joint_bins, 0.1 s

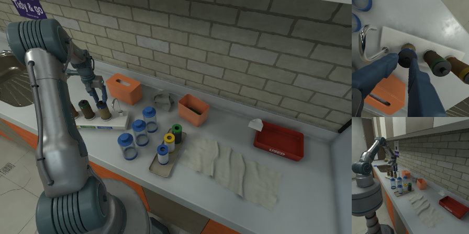R joints -48 47 86 0 47 19, 449 471 190, 0 0 -100, -50 87 0, 28. Torso joints 391. Base. Camera 49 -263 901, 56 33 -76, 53 -85 1

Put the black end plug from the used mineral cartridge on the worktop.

128 128 129 128 127 128 79 128 128 128 128
